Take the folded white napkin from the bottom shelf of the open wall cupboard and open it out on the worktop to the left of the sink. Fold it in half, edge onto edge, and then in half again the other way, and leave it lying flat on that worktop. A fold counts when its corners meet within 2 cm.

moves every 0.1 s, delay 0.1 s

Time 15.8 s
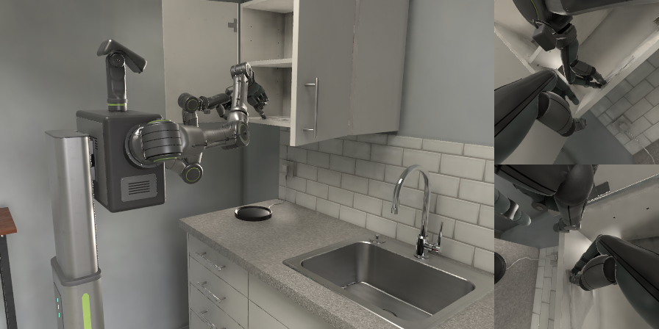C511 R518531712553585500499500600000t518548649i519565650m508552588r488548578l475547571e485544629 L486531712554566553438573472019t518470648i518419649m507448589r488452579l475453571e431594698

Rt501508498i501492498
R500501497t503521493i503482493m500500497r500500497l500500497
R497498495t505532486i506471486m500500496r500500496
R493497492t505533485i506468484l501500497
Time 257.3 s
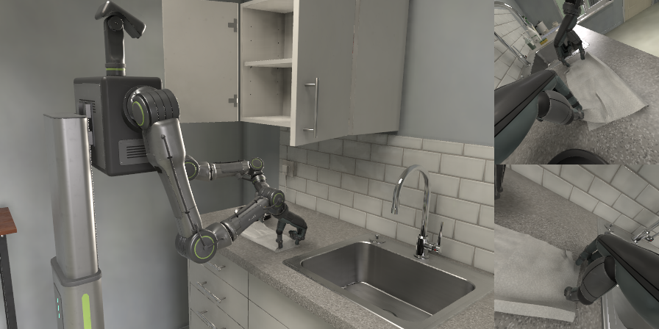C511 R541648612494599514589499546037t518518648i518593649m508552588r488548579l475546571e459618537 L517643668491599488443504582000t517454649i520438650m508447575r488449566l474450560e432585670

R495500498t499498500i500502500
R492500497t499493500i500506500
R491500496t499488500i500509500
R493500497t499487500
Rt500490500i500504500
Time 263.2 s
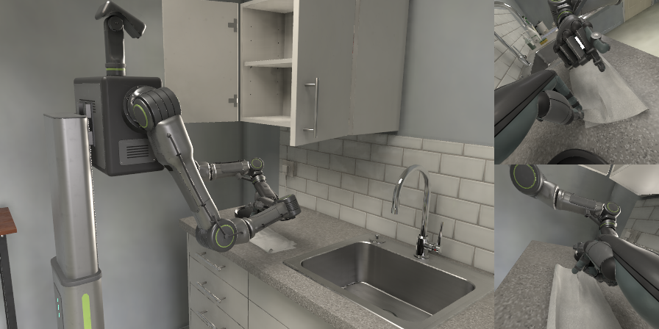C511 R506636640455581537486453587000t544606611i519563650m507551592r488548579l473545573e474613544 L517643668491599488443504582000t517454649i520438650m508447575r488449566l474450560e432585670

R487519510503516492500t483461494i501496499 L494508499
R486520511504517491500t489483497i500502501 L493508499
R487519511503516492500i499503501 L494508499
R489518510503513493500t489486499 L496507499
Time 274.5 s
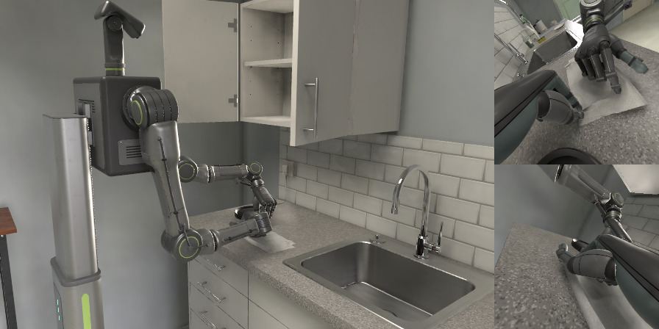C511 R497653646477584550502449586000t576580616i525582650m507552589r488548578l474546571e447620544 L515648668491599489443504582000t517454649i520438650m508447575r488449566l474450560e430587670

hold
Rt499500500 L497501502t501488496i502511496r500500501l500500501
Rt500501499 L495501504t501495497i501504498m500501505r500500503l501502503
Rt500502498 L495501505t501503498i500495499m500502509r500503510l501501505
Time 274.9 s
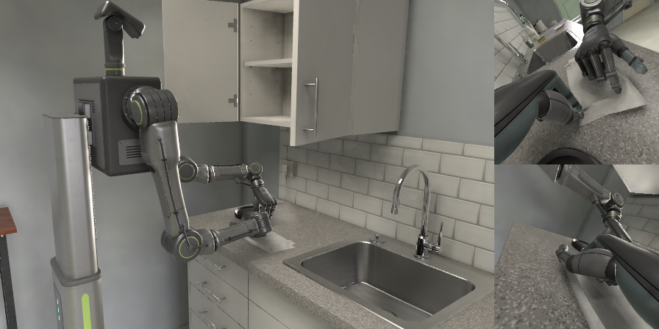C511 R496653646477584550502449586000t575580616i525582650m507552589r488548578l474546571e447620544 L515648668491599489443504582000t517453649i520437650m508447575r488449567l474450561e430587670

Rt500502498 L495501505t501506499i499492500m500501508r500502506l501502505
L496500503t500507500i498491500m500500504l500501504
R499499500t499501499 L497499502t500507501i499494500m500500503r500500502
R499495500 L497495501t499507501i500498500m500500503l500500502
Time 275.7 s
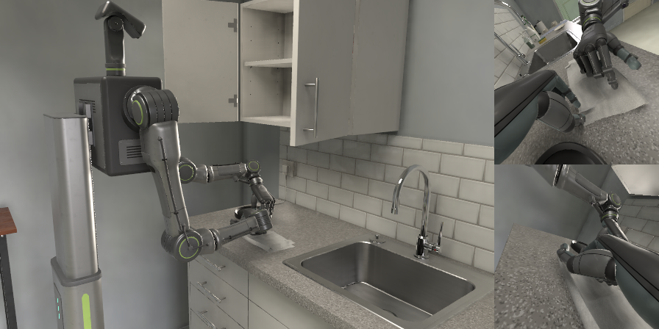C511 R497649645477584550502449586000t573582615i525580649m507552589r488548578l474546571e447620544 L513645670491599488443504582006t518463648i519428649m508448588r488451577l474453569e429588671

R515472470t499500500 L485473498r500501501
R512479476t500500499 L488479499l501501501
hold
R502496495t501501499 L497495500
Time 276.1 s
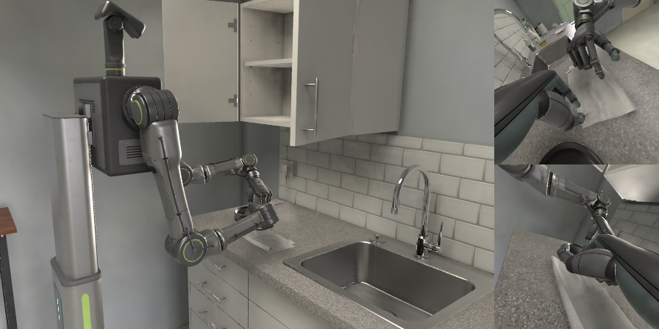C511 R501642637478584550502449586000t572582615i525580649m507552589r488548578l474546571e451620536 L509638669492599489443504582004t518460648i519428649m508448589r488452578l475453571e425592670

hold
R499499500t501500499
Rt501500500
hold
hold
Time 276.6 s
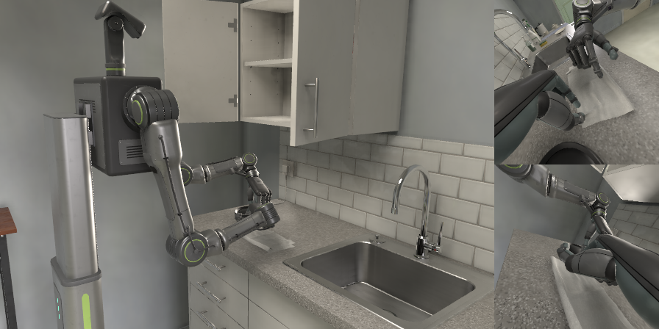C511 R502641636477584550502449586000t574583613i525580649m507552589r488548578l474546571e452620535 L509637669491599488443504582003t518460648i519428649m508448589r488452578l475454571e425592670

L500499499
R498500500
hold
hold
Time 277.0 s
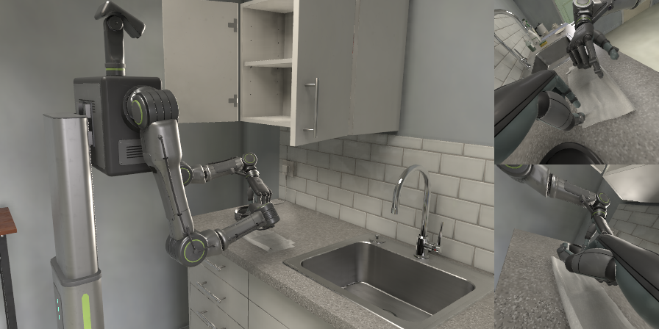C511 R502641636477584550502449586000t574583614i525580649m507552589r488548578l474546571e452620535 L509637669491599488443504582003t518460648i519428649m508448589r488452578l475454571e425592670

hold
hold
Rt501499500 Lt517493499i499487502m499499503r500500502
Lt545475490i500451498m498486538r499500520l500501505
Lt556455472i505422482m495435561r495468558l496491534
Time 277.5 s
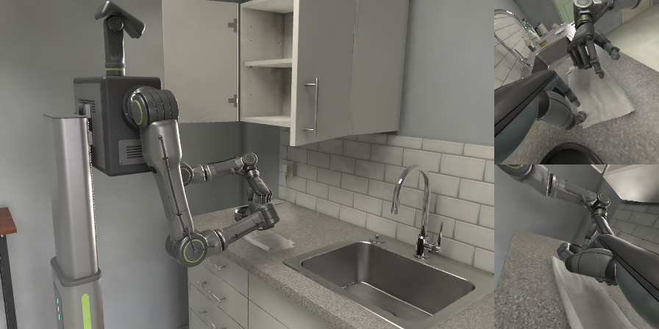C511 R502641636477584550502449586000t575582614i525580649m507552589r488548578l474546571e452620535 L509637669491599488443504582004t528456648i518421651m507448592r488453580l475454571e425591670

Lt540441455i509428473m497382533r489406554l485450552
Lt505439449i508453472m500387491r492384517l473410529
Lt492461467i508480484m502435471r496411479l481416499
Lt493485486i505491491m502487490r501473486l493461487
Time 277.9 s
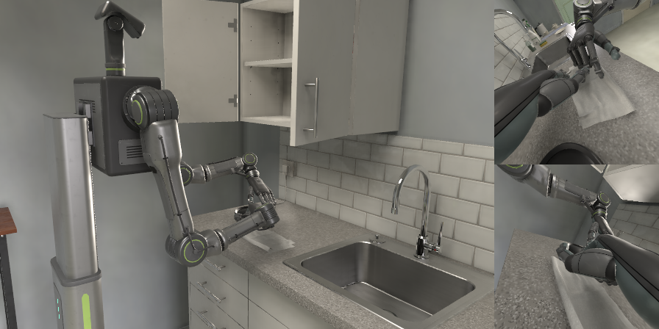C511 R502641636477584550502449586000t575582614i525580649m507552589r488548578l474546571e452620535 L509637669491599488443505582036t578386594i527337623m504328631r479350634l453385623e425591670

Lt500503503i500508508m500510509r501496497l500490492
Lt497518512i490543528m499559526r501525515l501507504
Lt485533516i490583532m500607500r505583511l508545513
Lt470546509i495595516m502605459r508610470l519584490
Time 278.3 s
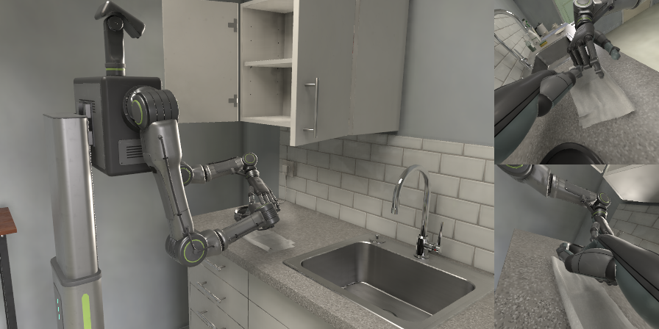C511 R502641636477584550502449586000t575582614i525580649m507552589r488548578l474546571e452620535 L509637669491599488443504582012t570390600i523360641m504361648r480352634l452368613e425591670

Lt462549495i499563502m503562440r507582441l519576461
Lt472535491i500525497r504531446l522537452
Lt485517493i500510497l507506471
Lt493506497i501506498m500501496r500500493l501501490
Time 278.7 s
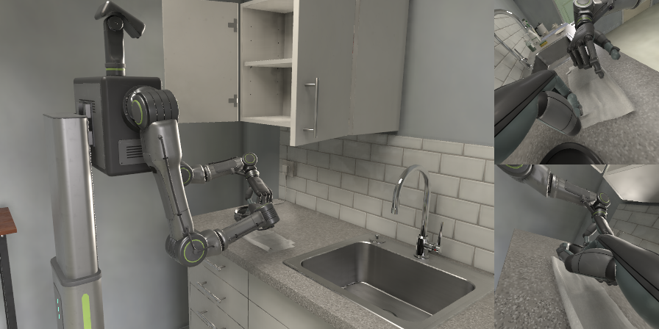C511 R502641636477584550502449586000t575582614i525580649m507552589r488548578l474546571e452620535 L509637669491599488443504582000t531443598i520437650m507448591r488452582l473454579e425592670

R500499498500499500500 L498499500499499500500t496503498l500499495
R507501490500493499500 L494502498496495497500i500502499
R514503480501486499500 L490504497492489494500i500503499l500500498
R521505473501480498500 L486507496489485492500
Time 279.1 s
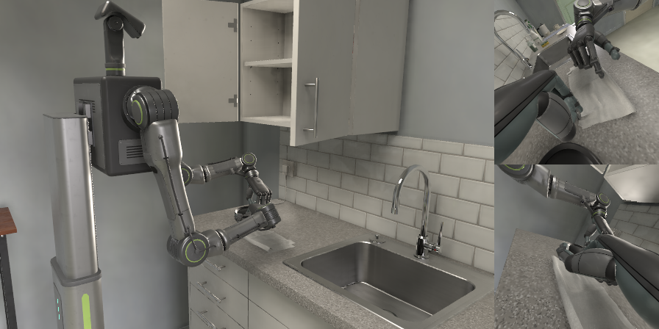C511 R503641634476584549499449586000t575582614i525580649m507552589r488548578l474546571e453620534 L509637669493599486441507580000t525447595i521444648m507448589r488452578l473453571e424592670

R523505470501478498500 L484507496488484492500
R524505469501477498500 L484508495487484491500
R524505469501477498500 L483508495487483491500i500499501
R524505470501477498500 L483508495487483491500
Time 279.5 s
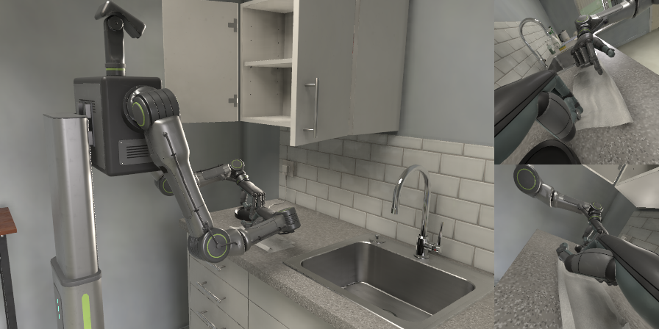C511 R510644624466584543477448582000t575582614i525580649m507552589r488548578l474546571e470615530 L505640667505596473429523567000t525447595i521445647m507448588r488452578l474454571e412601668

R523504470501478498500 L483508495487483491500i500499501
R523504470500478498500 L483508495487483491500i500499500
R522505470500478498500 L483509495487483491500
R521507472500478498500 L484510495488484492500
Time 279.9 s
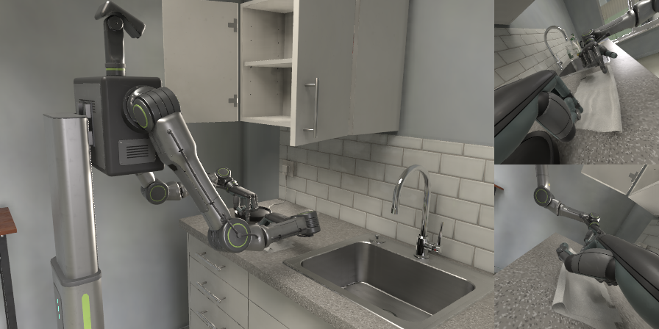C511 R516645615459584536458448574000t575582614i525580649m507552589r488548578l474546571e485608531 L501642665519591463422537550000t525447595i521445648m507448588r488452578l474454571e399610663

R519509475500480498500t500500501 L486512495489485493500
R513512483499486499500 L490515496492490495500
R506515490t499501500 L493517497
R501515497t499500499 L496516499498498498500i499498501
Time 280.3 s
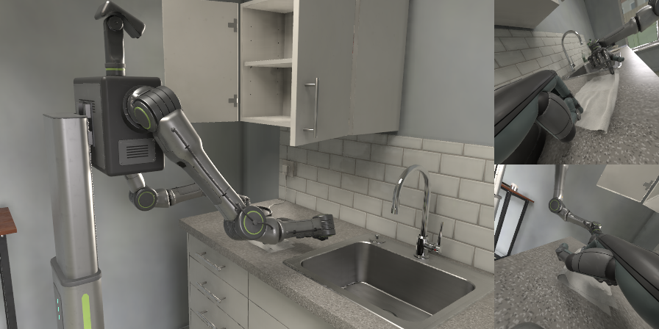C511 R523649606454584527441448562000t575582615i525580649m507552589r488548578l474546571e497601536 L497646663533583456418549530000t525448596i521446647m507448588r488452578l474454571e387615657

R499512500t500499500 L498512500
R498507500t500500499 L498507500
R498503500t499501499 Li500498501
hold
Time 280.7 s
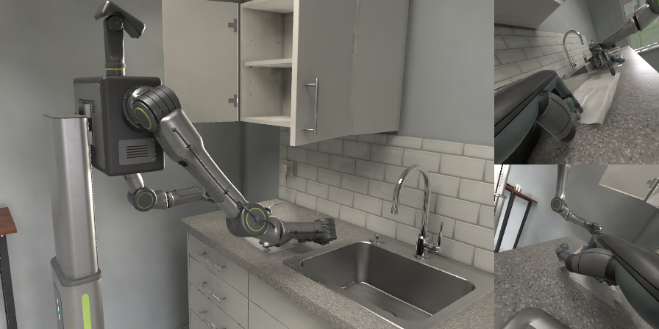C511 R524653606453584526441448562000t575582614i525581650m507552589r488548578l474546571e499599539 L497650663535582455418550529000t525448595i521445648m507448588r488452578l474454571e386616657

L499503500i500498501
hold
hold
Li499499500
R497501499 L500502499
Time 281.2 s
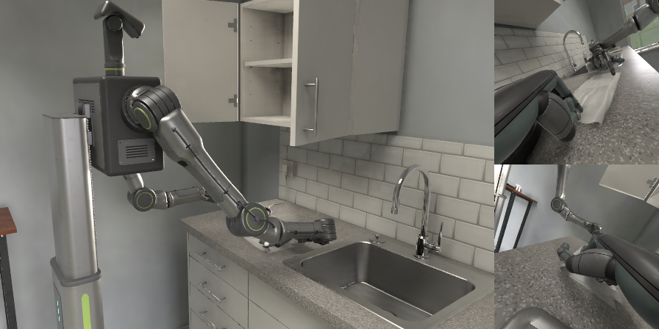C511 R524653606453584526441448562000t574583613i525581650m507552589r488548578l474546571e499599539 L497650663535582455419550529000t525447595i521443648m507448588r488452578l474454571e386616657

R495501496t499500501 L501502498501501500500
R491501493 L503501497501502500500i499497501
R488501489499502500500t498500500 L504501495502504500500
R484501486t499500500 L506501493502504499500
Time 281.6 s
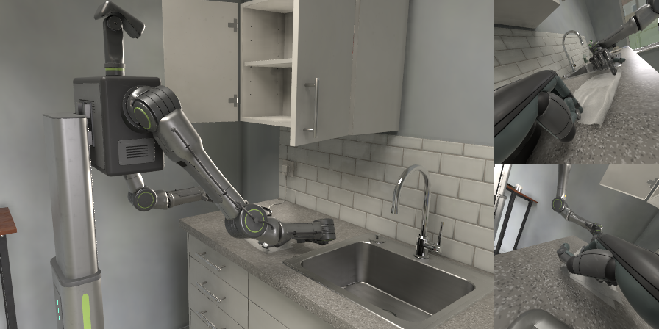C511 R522653604453585525441449562000t573583614i525582650m507552589r488548578l474546571e498600538 L498650662535583455419550530000t525447595i521444648m507448588r488452578l474454571e387615657

R482501484499503501500t499500500 L508501492503505499500
R479501485499503501500t499500500 L510501493502506499500
R477501487499503501500t499500501 L512501495503507499500
R476501490499503501500t499499501 L513501497503507499500i500501500
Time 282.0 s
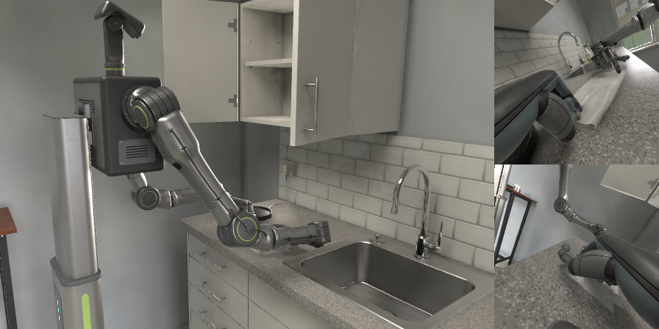C511 R517653600453584526443449564000t571583614i525582650m507552589r488548578l474546571e492604531 L501650660533583456421550536000t525447595i520441649m507448588r488452578l474454571e390614657

R476501493499503501500 L514501498503507498500
R476501497498503501500t499499501 L515501499503507498500
R477501502498503501500 L516501501502507498500
R478501507499504501500 L517501504503507498500
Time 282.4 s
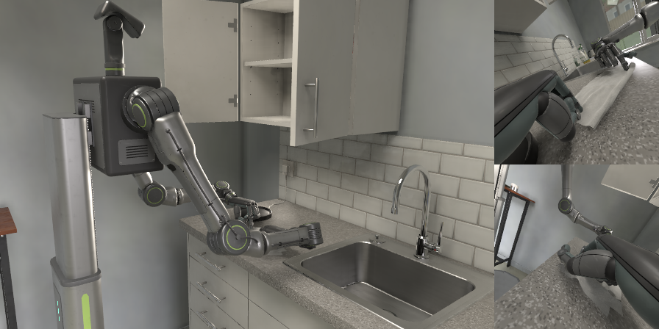C511 R510653598453584527445449566000t570582615i525582650m507552589r488548578l474546571e485608525 L505650660532584456426551543000t525447595i520443648m507448588r488452578l474454571e397611660

R479501511499504501500 L518501507503507499500
R480501515499504501500t501501499 L518501509503507498500
R481501517499503501500 L518501510503507498500i500501500
R482501518499503501500 L517501510502506498500
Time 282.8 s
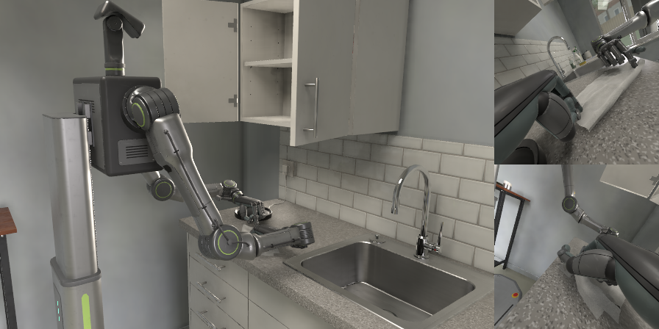C511 R504653601453584528449449569000t570582615i525581650m507552589r488548578l474546571e479611524 L511650662530584455430551550000t525447595i520442649m507448588r488452578l474454571e405606665

R484501517499503501500t502500499 L514501509502505499500
R487501513 L510501506502504499500
R491501508 L505501503
R495501503499501500500t502500500
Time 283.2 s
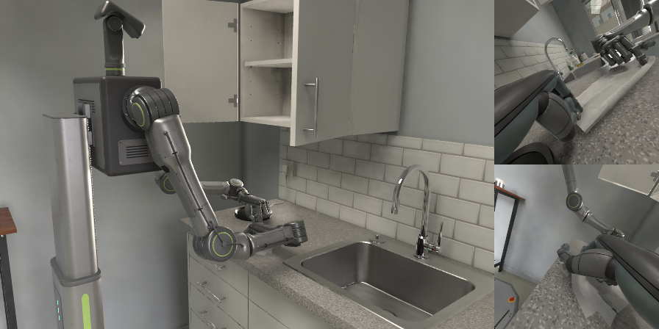C511 R500653606453584528451449571000t572582614i525581650m507552589r488548578l474546571e475613527 L516650664529585455434551555000t525447595i521443648m507448588r488452578l474454571e413600671

Rt502500499
hold
Rt501500500
R497501501 L499501500
R495501504 L501501501501501500500
R492501508499501500500 L504501502501502499500
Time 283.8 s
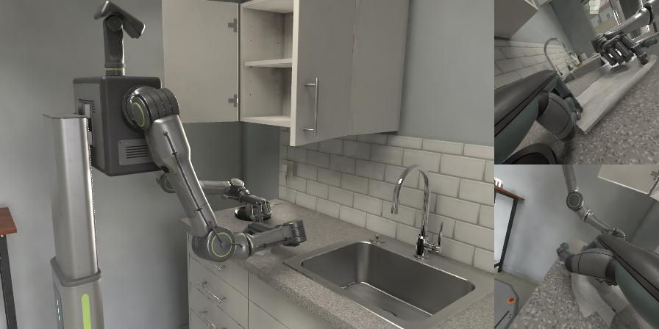C511 R499653607453584528452449571000t574582614i525581650m507552589r488548578l474546571e474614527 L517650664529585455435551556000t525447595i521444648m507448588r488452578l474454571e414599671

R489501513499502500500 L508501503501504499500
R487501518499503500500 L511501505501505499500
R484501521499503500500 L512501506502504499500
R482501524499503501500 L511501506i499499500
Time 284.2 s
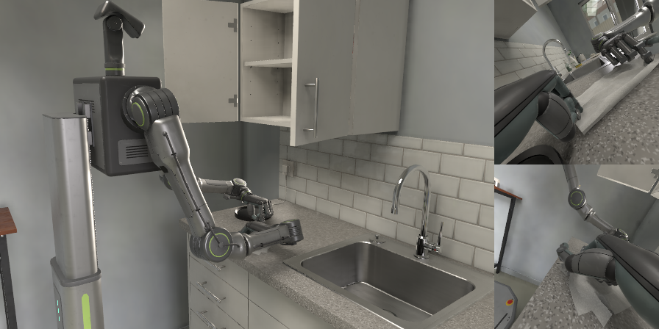C511 R497653609453583528453449572000t575582614i525581650m507552589r488548578l474546571e471615530 L519650665528585455437552558000t525447595i521444648m507448588r488452578l474454571e418595674

R480501525499503501500 L509501505
R479501526498503501500 L507501504
R478501527498504501500 L506501503i499497501
R478501528 L505501502
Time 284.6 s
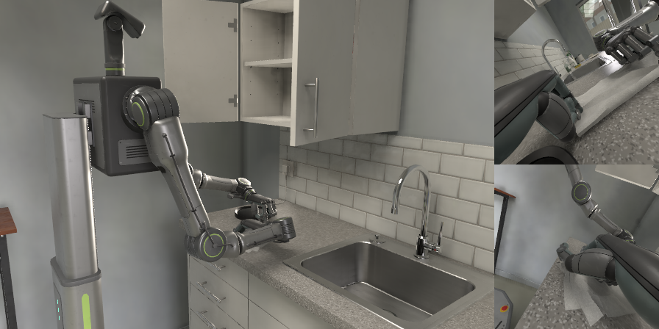C511 R491653618453583529456449574000t575582614i525581650m507552589r488548578l474546571e466616535 L523649667528585455439552560000t525447595i521445648m507448588r488452578l474454571e424589677

R478501528499504501500 L504501501
R478501528499504501500 L502501500500501500500
R478501527499504501500 L500500499
R480501525 L498500498
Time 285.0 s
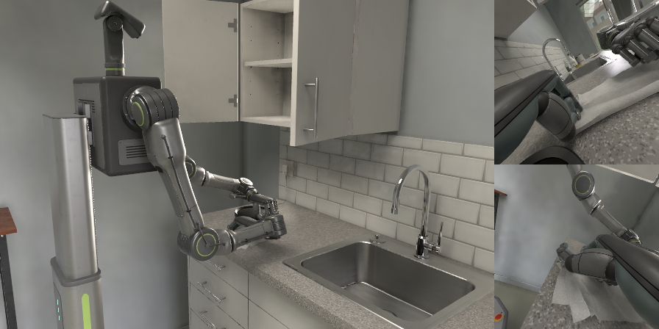C511 R485653626453583530459449576000t575582614i525581650m507552589r488548578l474546571e460618541 L525650668528585455439551560000t525447595i520441649m507448588r488452578l474454571e428585678

R481501522499503500500 L496500497i500501500
R484501519 L496500496
R488501513499502500500
Li500502499
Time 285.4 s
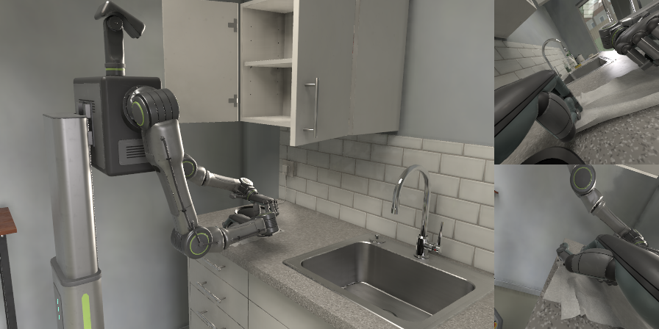C511 R479653635453583531462450578000t575582614i525581649m507552589r488548578l474546571e454618547 L525650667528585455439552560000t525447595i520441649m507448588r488452578l474454571e428585678

L497500498
hold
Li500503499
hold
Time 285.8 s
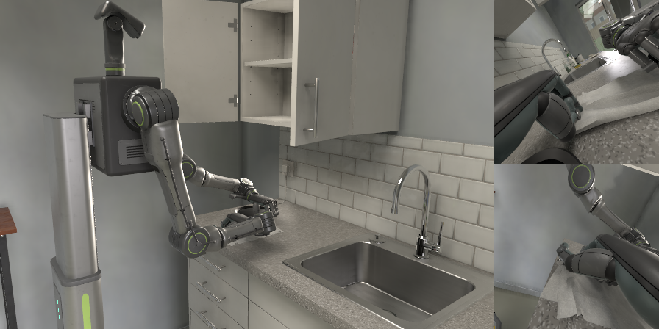C511 R477653637453583531463450578000t575582614i525581649m507552589r488548578l474546571e453618548 L525650667528585455439552560000t525447595i520442648m507448588r488452578l474454571e427586678

R499497500 L497496499
R499491500 L496490499i500504499
R503484496498502499500 L493483499501500502500
R510479490496504496500 L487478499503500504500i500501500
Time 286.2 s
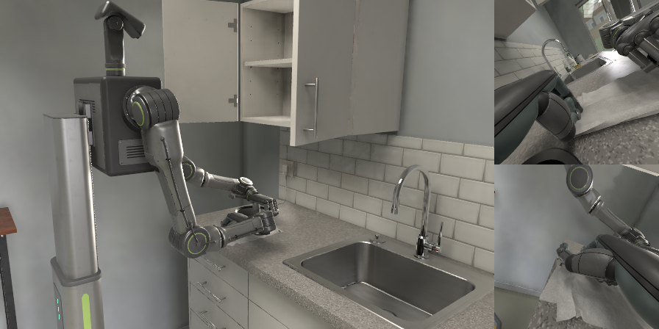C511 R477652637453583531463450578000t575582614i525580649m507552589r488548578l474546571e452618548 L524649667527585455439551560000t525447595i521444648m507448588r488452578l474454571e426587677

R517477484493506494500 L480477498504499507500i500498501
R524475479491507493500 L473475498505499509500
R529474475489509492500 L469474498506499512500
R533473473488510491500 L467473499507499513500
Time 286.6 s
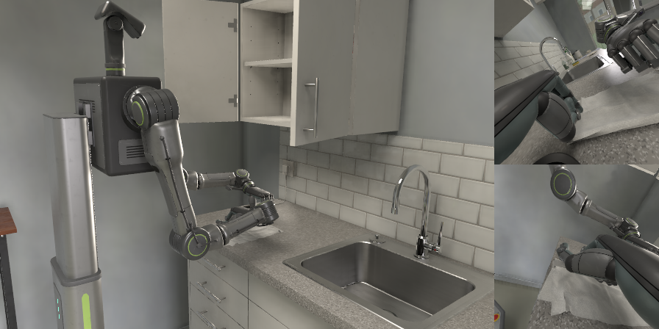C511 R484644631460588527466459584000t574582614i525580649m507552589r488548578l474546571e453619545 L518641667521589460435543562000t525447595i521443648m507448588r488452578l474454571e418595674

R534473472487510490500 L466473499507500514500
R534472472487510489500 L465472499507500514500
R533472473487510490500 L465472498507500514500
R525479480490508492500 L473479499505500511500
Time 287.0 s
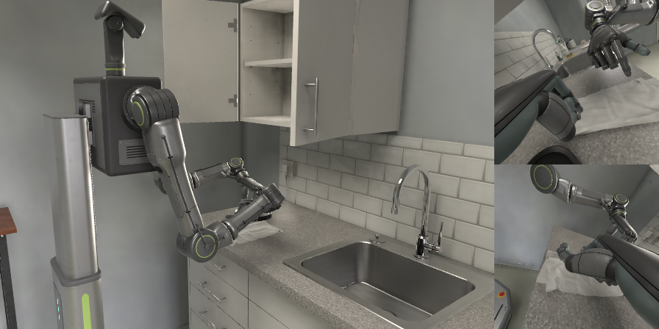C511 R496636622473595518472475593000t574582614i525580649m507552589r488548578l474546571e460618538 L506633667508594468429528565000t525447595i521443648m507448588r488452578l474454571e412601670

R514487488
hold
hold
L498499500
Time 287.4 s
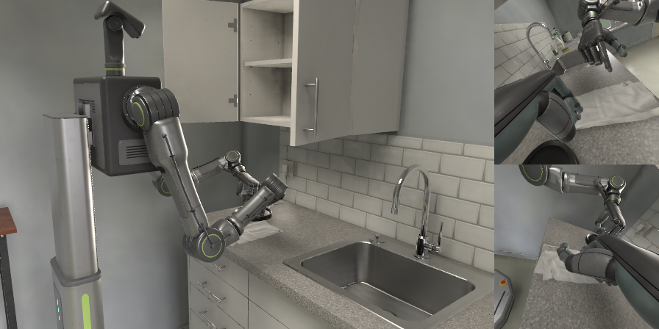C511 R501632618479597513477482596000t574582614i525580649m507552589r488548578l474546571e466617535 L501629667501596471427520565000t525447595i521443648m507448588r488452578l474454571e410602669

hold
hold
R490505496504500501500 L485505487497502498500
R482511492508501502500 L471511476494505496500
R475517489511502503500 L459517465491507495500
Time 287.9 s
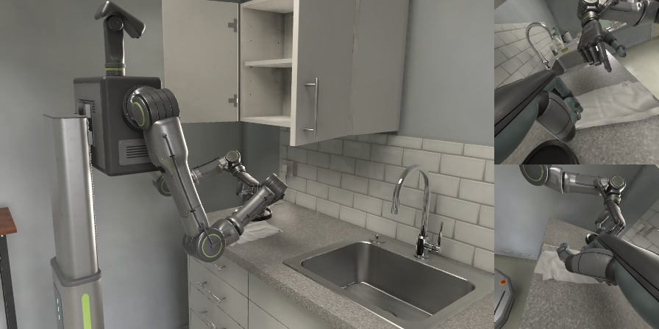C511 R501632618479597513477482596000t574582614i525580649m507552589r488548578l474546571e465617535 L500629667500595470427521566000t525447595i521443648m507448588r488452578l474454571e410602669

R472517488513503503500 L454517462490508494500
R472518488513503503500 L454518461489508494500
R473519488513502504500 L455519462489508495500
R473520488513502504500 L456520463489508495500
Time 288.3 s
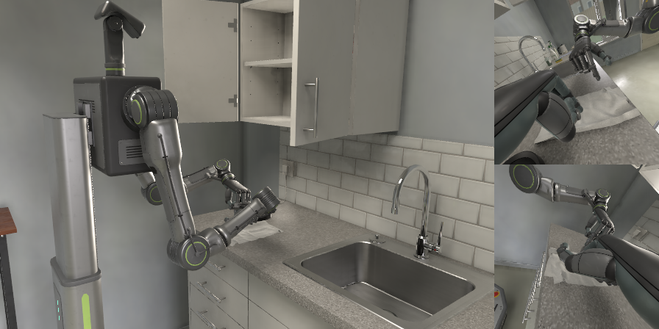C511 R492638615476593526480469593000t574582614i525580649m507552589r488548578l474546571e453620526 L487634655504592461435532568000t525447595i521443648m507448588r488452578l474454571e398611659

R474520489512502504500 L457520464489508495500
R477521490510502503500 L463521469490506496500
R481522492508501502500 L471522476493505497500
R487523495 L482523486
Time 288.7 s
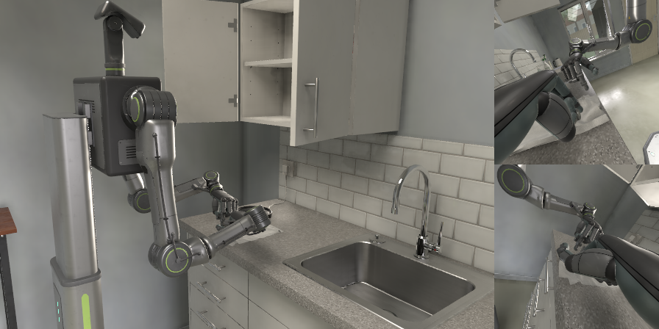C511 R484644612473588539483456588000t574582614i525580649m507552589r488548578l474546571e441621519 L473641642506586450443544569000t525447595i521443648m507448588r488452578l474454571e387616649

R493522497 L491522493
R497518499 L496518498
R499513499 L498513499
L498507500
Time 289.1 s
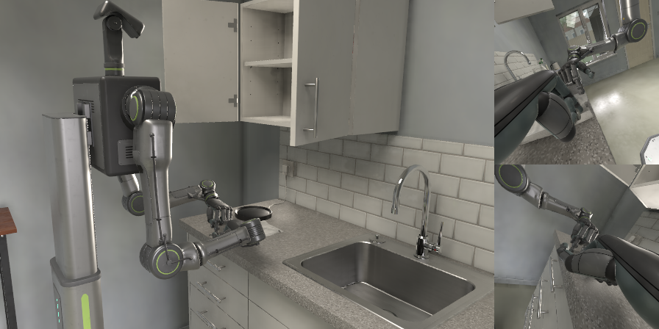C511 R481651610472586543484452586000t574582614i525580649m507552589r488548578l474546571e437621517 L469648639505585447445547569000t525447595i521443648m507448588r488452578l474454571e384618646

L498503500500500500500
hold
R499502500 L499501500
hold
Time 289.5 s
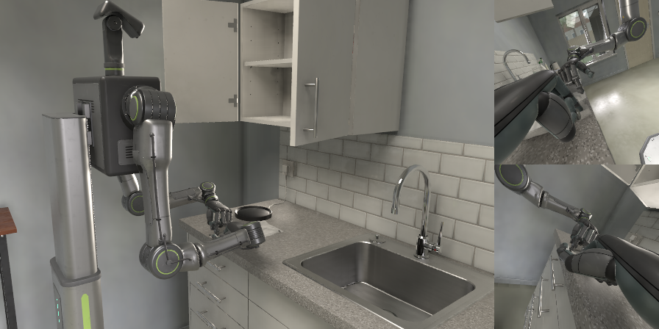C511 R481652610472586543484451586000t574582614i525581650m507552589r488548578l474546571e437621517 L469650639505584447445547569000t525447595i521443648m507448588r488452578l474454571e384618646

hold
Rt498500500 L497500502i499501500
Rt499499501 L496500505
Rt499499501 L493500508
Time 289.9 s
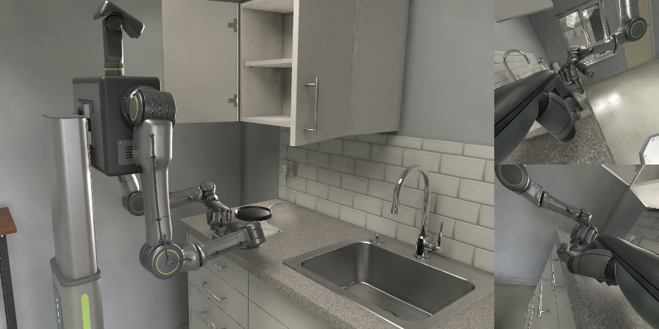C511 R481652610472586544484451586000t574582614i525581650m507552589r488548578l474546571e437621517 L469650639505584447445547569000t525447595i520442648m507448588r488452578l474454571e384618646

Rt499500500 L492500510
L491500511
Rt500501499 L491500511
Rt500501498 L493500508
